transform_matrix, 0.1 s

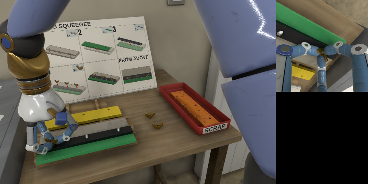R 483 134 50, 0 0 -100, 31 95 0, 9, tips 0 -13 131, 13 6 132, -9 4 131. Base. Camera 57 170 381, 74 -49 -46, -57 -82 -2
matrix: -0.951 0.310 -0.002 0.483 0.310 0.951 0.002 0.134 0.003 0.001 -1.000 0.050; gripper: 0.009; thumb: 0.000 -0.013 0.131; index: 0.013 0.006 0.132; middle: -0.009 0.004 0.131
base: 0.000 0.000 0.000

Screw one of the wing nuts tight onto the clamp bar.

matrix: -0.682 0.732 0.000 0.483 0.732 0.682 0.002 0.133 0.001 0.002 -1.000 0.051; gripper: 0.000; thumb: 0.000 -0.010 0.129; index: 0.004 0.003 0.126; middle: -0.004 0.002 0.127
